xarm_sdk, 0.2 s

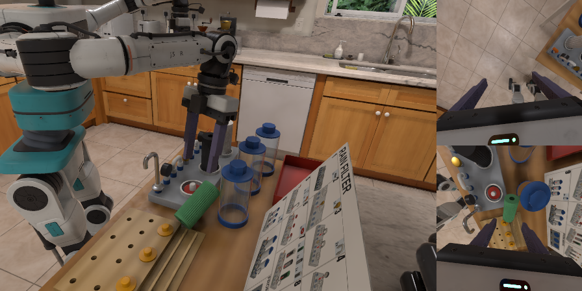R 482 -395 190, -14 -11 -98, 63 -78 0, 71. L 460 252 295, 0 0 -100, 21 -98 0, 128. Base. Camera 422 -960 536, 16 87 -47, 99 -15 5
right.set_servo_cartesian([482.3, -395.1, 190.5, -179.8, 10.1, 38.9])
right.set_gripper_position(473)
left.set_servo_cartesian([460.0, 252.4, 294.7, 179.8, -0.2, 12.0])
left.set_gripper_position(850)
base.move(0.0, 0.0, 0.0)

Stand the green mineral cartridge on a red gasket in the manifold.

right.set_servo_cartesian([481.6, -394.4, 182.5, -179.8, 10.1, 38.8])
left.set_servo_cartesian([459.9, 252.4, 294.8, 179.8, -0.2, 12.0])
base.move(0.1, 0.0, 0.0)
